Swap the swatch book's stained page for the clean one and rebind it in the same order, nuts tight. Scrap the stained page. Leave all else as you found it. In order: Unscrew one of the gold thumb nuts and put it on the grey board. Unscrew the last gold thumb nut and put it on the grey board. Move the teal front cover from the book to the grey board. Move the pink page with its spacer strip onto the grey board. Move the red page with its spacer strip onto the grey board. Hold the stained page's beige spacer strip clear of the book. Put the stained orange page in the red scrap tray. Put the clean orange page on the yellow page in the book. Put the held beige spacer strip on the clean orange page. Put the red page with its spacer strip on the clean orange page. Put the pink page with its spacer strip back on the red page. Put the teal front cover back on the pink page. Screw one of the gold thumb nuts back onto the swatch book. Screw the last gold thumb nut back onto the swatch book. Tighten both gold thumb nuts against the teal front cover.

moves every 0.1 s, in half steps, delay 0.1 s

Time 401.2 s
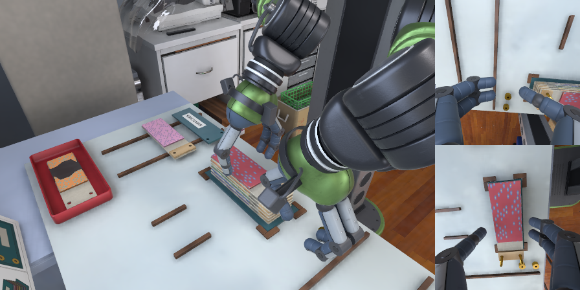C537 R513584360496600505581500559071t500455645i512544646m488543647e536532454 L528583317500600500441500581034t500526629i512475631m488475631e586534375

R438498565
R434500570499500499500
R431500572499500499500
R431500572497500500500
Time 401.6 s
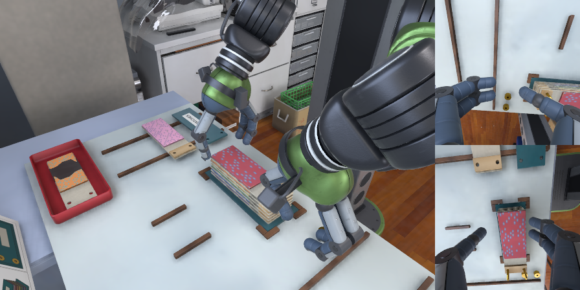C537 R503583370497600504581500559071t500455645i512544646m488543647e534535464 L528583317500600500441500581034t500526629i512475631m488475631e586534375

R431498572497500500500
R431498572499500499500
R431498572499500499500
R431498572499500499500
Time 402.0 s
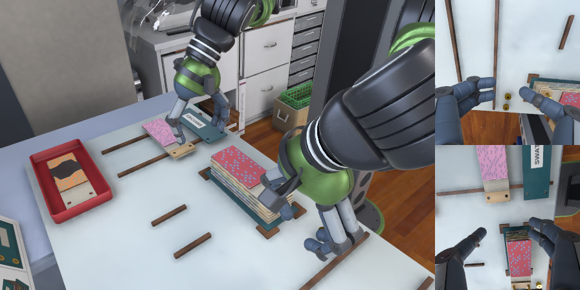C537 R490583383498600503581500559071t500455645i512544646m488543647e533538473 L528583317500600500441500581034t500526629i512475631m488475631e586534375

R432498571497500500500
R432500571497500500500
R437508570499500499500
R448522556499500499500
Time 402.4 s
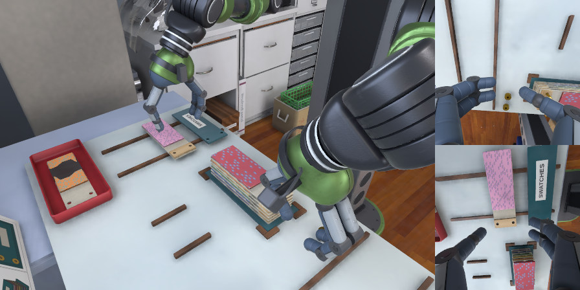C537 R478583395499600501581500559071t500455645i512544646m488543647e533539480 L528583317500600500441500581034t500526629i512475631m488475631e586534375

R464540540499500499500
R480552522
R491552511
R497546506499500501500
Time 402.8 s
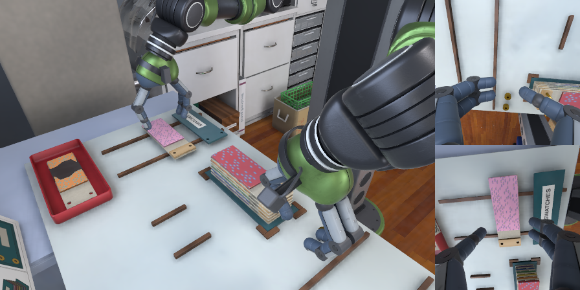C537 R470589403500600500581499559071t500455645i512544646m488543647e534539483 L528583317500600500441500581034t500526629i512475631m488475631e586534375

R501536504
hold
R503508503
hold
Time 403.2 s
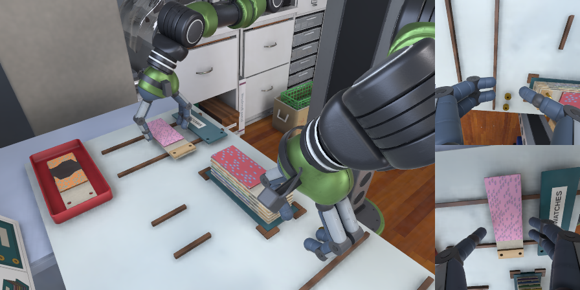C537 R470596404500600500581500559071t500455645i512544646m488543647e534539484 L528583317500600500441500581034t500526629i512475631m488475631e586534375

R501500501
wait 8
R501504501
R501508501
R501514501
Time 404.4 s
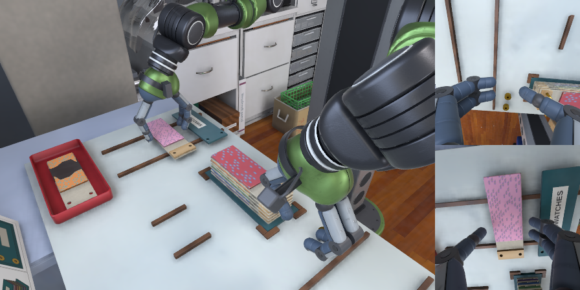C537 R470597403500600500581500559071t500455645i512544646m488543647e535539484 L528583317500600500441500581034t500526629i512475631m488475631e586534375

R501516501
R501518501
R501514501
hold
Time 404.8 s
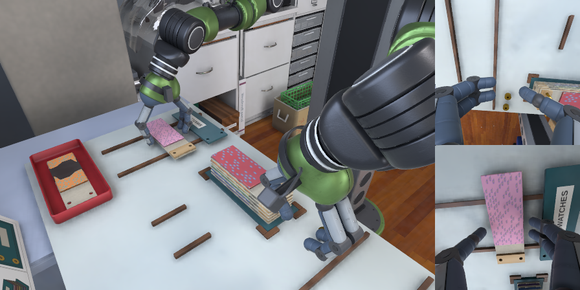C537 R470600403500600500581500559071t500455645i512544646m488543647e534539484 L528583317500600500441500581034t500526629i512475631m488475631e586534375

hold
hold
Rt500504500i500496500m500496500
Rt500507500i500494500m500494500
Rt500504500i500497500m500497500
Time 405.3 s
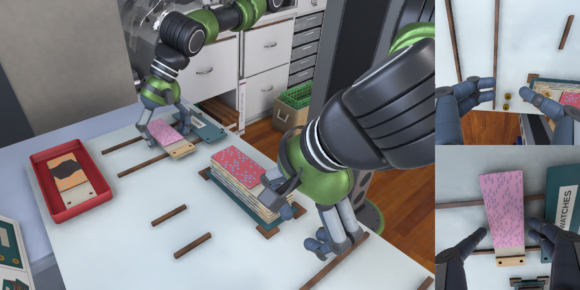C537 R470601403500600500581500559068t500457645i512542646m488542647e535539484 L528583317500600500441500581034t500526629i512475631m488475631e586534375

Rt500502500i500497500m500497500
Rt500505500i500495500m500495500
hold
Rt500505500i500495500m500495500
Ri500498500m500498500
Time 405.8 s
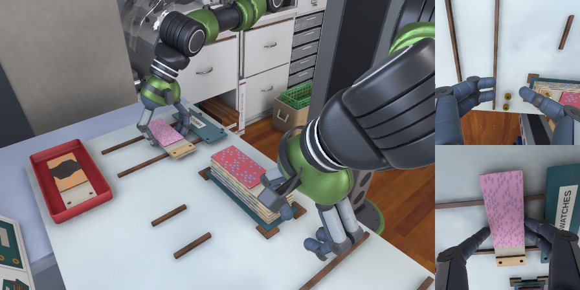C537 R470601403500600500581500559056t500463646i512536646m488536647e535539484 L528583317500600500441500581034t500526629i512475631m488475631e586534375

Rt500506499i500496499m500496499
Rm500495499
Rt500507498i500494499m500494499
Rt500507499
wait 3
R500494503
R500490503
R501484501
R501480501
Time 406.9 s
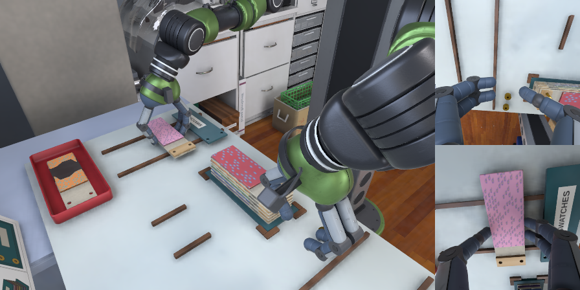C537 R470600404500600500581500559053t500465645i512535646m488535646e535539484 L528583317500600500441500581034t500526629i512475631m488475631e586534375

R501476501
R500472503
R500470503
R500466503
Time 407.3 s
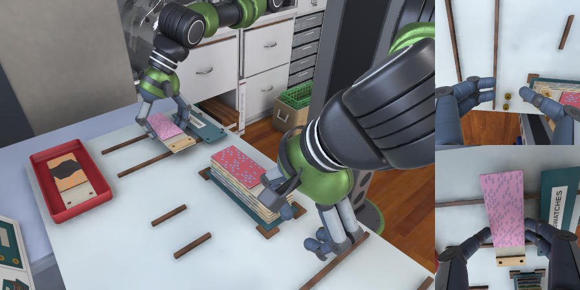C537 R470596404500600500581500559053t500465645i512535646m488535646e535539484 L528583317500600500441500581034t500526629i512475631m488475631e586534375

R500462500
R501460499
R504458496
R510456493
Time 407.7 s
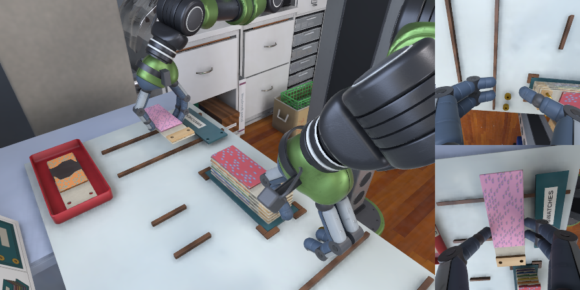C537 R470589403500600500581500559053t500465645i512535646m488535646e535539484 L528583317500600500441500581034t500526629i512475631m488475631e586534375

R517458486
R526462478
R532472469
R536482465
